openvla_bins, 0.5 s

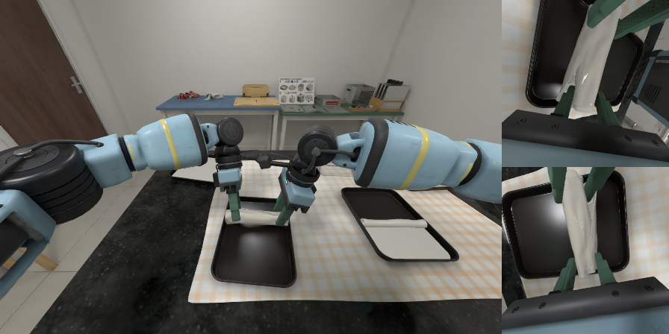R 75 125 438, -27 81 52, -1 -54 84, 35. L -38 121 444, 12 99 11, 1 11 -99, 39. Base. Head 0 35. Camera 395, 0 -82 -57

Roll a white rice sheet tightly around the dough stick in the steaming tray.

128 129 123 175 129 127 63 128 131 124 176 128 128 87 128 128 128 128 128
